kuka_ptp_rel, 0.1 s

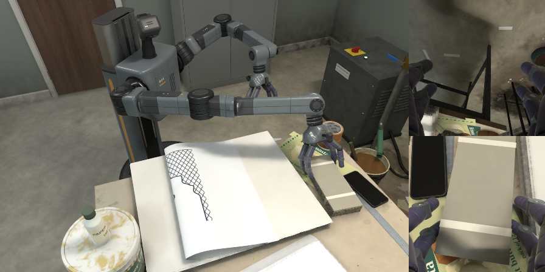R joints 97 -5 -100 17 -108 79 -24, 905 -85 40, 41 -37 -83, -68 -74 0, 120, tips 22 -69 176, 22 69 176, -22 61 177, -22 -65 176. L joints 128 80 -124 118 -80 70 101, 536 233 21, 24 -24 -94, 44 89 -12, 140, tips 22 80 176, 22 -80 176, -22 -80 176, -22 80 176. Torso joints 372. Camera 925 -1021 967, -38 64 -66, 88 47 -5

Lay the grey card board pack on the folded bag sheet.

R: PTP_REL {A1 -0.58, A2 -2.19, A3 1.01, A4 -4.83, A5 0.36, A6 -0.43, A7 -2.77}
R: GRIP(106.8)
R: SET_thumb({thumb_x 0.0, thumb_y 9.0, thumb_z 0.0})
R: SET_index({index_x 0.0, index_y -7.6, index_z 0.0})
R: SET_middle({middle_x 0.0, middle_y 12.0, middle_z 1.0})
R: SET_ring({ring_x 0.0, ring_y -11.9, ring_z 0.0})
L: PTP_REL {A1 0.02, A2 -0.05, A3 0.02, A4 0.03, A5 -0.01, A6 0.02, A7 0.08}
L: GRIP(140.8)
